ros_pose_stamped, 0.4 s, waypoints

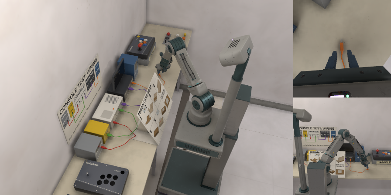R 465 -445 52, 26 -29 -92, -74 -67 1, 29. Base. Camera 28 1195 1505, 22 -66 -72, -94 -33 1
pose: {position: {x: 0.4651, y: -0.4450, z: 0.0525}, orientation: {x: 0.896, y: -0.397, z: 0.180, w: 0.083}}
gripper: {position: 0.0288}
base: {forward: 0.0000, left: 0.0000, turn_left: 0.000}

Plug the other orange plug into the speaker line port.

pose: {position: {x: 0.4697, y: -0.4504, z: 0.0357}, orientation: {x: 0.894, y: -0.401, z: 0.183, w: 0.083}}
